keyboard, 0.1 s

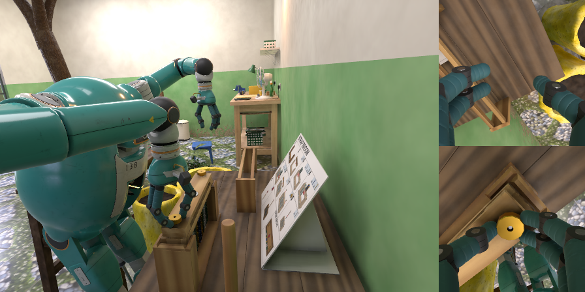R -122 310 516, 0 100 0, -76 0 -65, 21, tips 0 -23 145, 12 17 146, -12 15 146. L -61 212 1057, 0 100 -1, -74 0 67, 46, tips 0 32 145, 12 -31 146, -12 -31 146. Base. Camera 504, -2 28 96, 100 6 0

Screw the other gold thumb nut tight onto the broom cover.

R> e1 x16 middle 0 -1 0
